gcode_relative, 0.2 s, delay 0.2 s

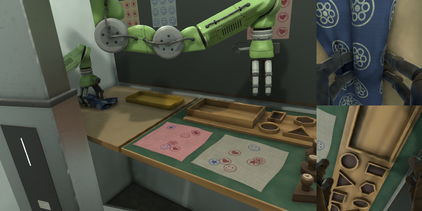R 240 -639 147, 0 0 -100, 100 6 0, 126, tips 18 -74 147, 18 74 147, -18 74 147, -18 -74 147. L 354 144 16, 0 0 -100, -95 32 0, 47, tips 19 31 147, 18 -32 147, -18 -32 147, -18 32 147. Base. Camera -592 -600 398, 87 35 -35, 34 -94 -10

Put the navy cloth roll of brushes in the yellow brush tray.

T2 G91 G1 X0.1 Y0.3 Z0.1 A0.0 B0.0 C0.0 S29.3
T2 M100 (thumb) 0.0 2.3 -0.6
T2 M100 (middle) 0.0 1.7 0.2
T2 M100 (ring) 0.0 -2.6 0.2
